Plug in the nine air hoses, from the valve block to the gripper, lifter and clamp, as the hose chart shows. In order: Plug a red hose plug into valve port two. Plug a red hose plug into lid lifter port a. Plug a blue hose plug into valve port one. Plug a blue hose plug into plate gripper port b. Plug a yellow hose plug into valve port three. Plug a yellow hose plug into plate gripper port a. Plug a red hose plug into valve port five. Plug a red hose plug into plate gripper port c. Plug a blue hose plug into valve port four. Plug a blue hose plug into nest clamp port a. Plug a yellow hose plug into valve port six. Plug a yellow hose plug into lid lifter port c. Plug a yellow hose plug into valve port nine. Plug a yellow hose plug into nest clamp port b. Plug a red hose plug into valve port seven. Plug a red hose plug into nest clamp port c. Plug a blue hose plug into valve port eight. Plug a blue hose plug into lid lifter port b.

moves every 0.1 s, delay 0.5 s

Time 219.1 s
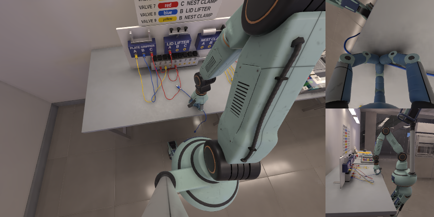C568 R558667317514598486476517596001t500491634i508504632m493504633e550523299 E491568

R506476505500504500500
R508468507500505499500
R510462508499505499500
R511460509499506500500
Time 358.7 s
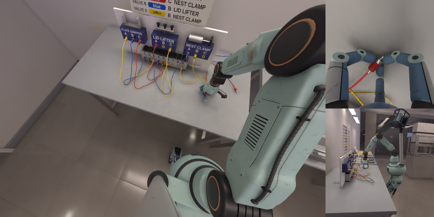C568 R575667337500600500402500483013t500482631i510508631m489507630e566535286 E518568

Rt500504498i498495497
R500499500t500505497i497494497m502497498
R500496500t500506497i496494496m503496497
R500492500
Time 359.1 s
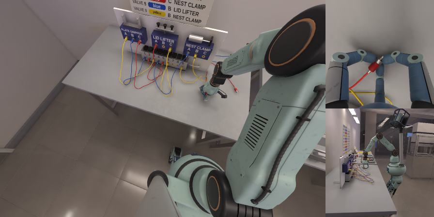C568 R575667337500600500402500483013t500483632i511507632m489507631e566535286 E518568

R500489500
R500487499m502496498
R502488492500497500500
R504491482500494501500
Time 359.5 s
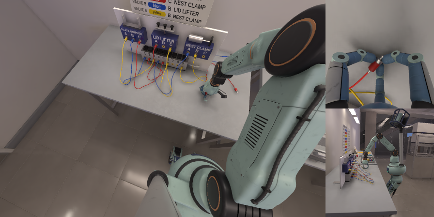C568 R575667336500600500402500483013t500482632i511507632m489507631e566535286 E518568

R505494473500492501500
R507498467500491500500
R508504464500491500500
R509509464499493500500
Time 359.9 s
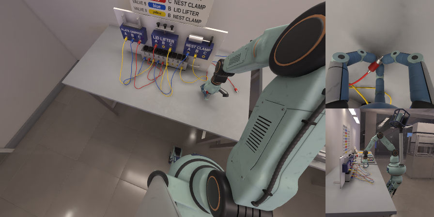C568 R575662336500600500402500483013t500483632i511507631m489507631e565532283 E518568

R509511469499496500500t500507496i497493497m501497499
R507510476
R505509482
R503506488
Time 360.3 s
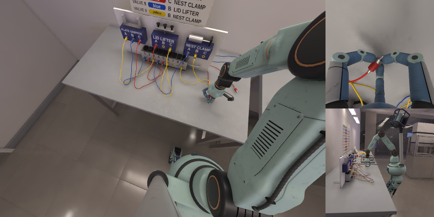C568 R577660326500600500404500472013t500482632i511507631m489506631e566526277 E518568

R502503494
hold
R500500500500499500500
hold
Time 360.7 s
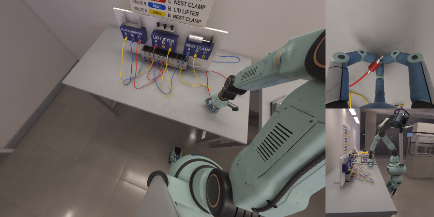C568 R581664312500600500406500465013t500483632i511506631m489507631e569524274 E518568

hold
hold
hold
Ri497494497m500496499
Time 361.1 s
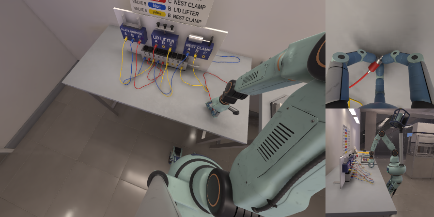C568 R582666309500600500406500465013t500483632i511506632m489507631e570525274 E518568

Rt500506496i497495497m500497499
R500501500t500502499i499498499m500499500
Rt500499500i501500500m500501500
R500501500t500497500i503501500m498502500
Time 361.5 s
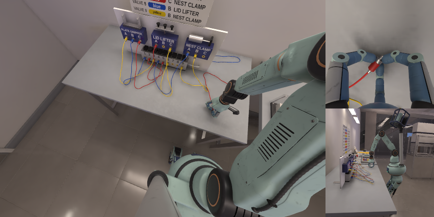C568 R582666309500600500407500464013t500483632i511506632m489507631e570525274 E518568

Rt500496500i504502500m496502500
Rt500487501i515508500m485508500
Rm487507501
Rt500493501i510506501
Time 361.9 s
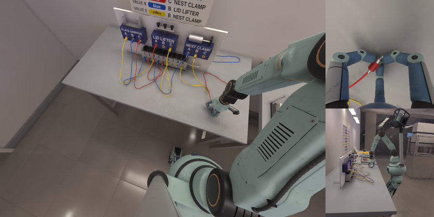C568 R582666309500600500407500464013t500482632i511507632m489507631e570525274 E518568

R500499500t500499500
R500496500t500501499
R500492500
R500487500
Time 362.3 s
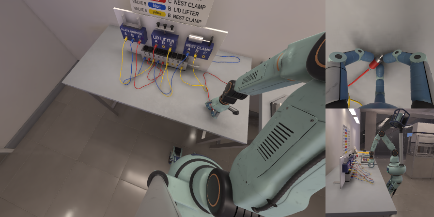C568 R582666309500600500407500464025t500476633i516509632m484510631e570525274 E518568

R500482500
R500479500
R500480500
R500487500
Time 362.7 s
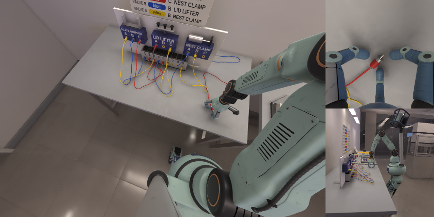C568 R582665309500600500407500464044t500469633i526515633m475515632e570524273 E518568

hold
hold
hold
hold
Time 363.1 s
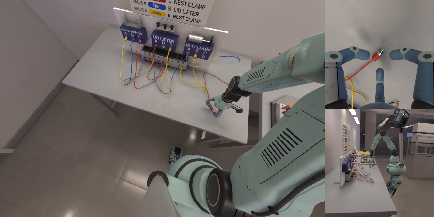C568 R582658309500600500407500464044t500470633i526515633m475515632e568520268 E518568

hold
hold
hold
hold
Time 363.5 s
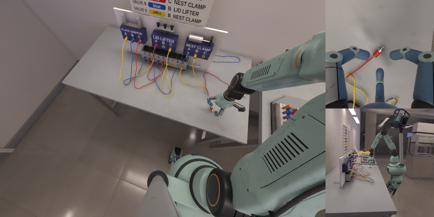C568 R582655309500600500407500464044t500470633i526515633m475515632e568518266 E518568

hold
hold
hold
hold
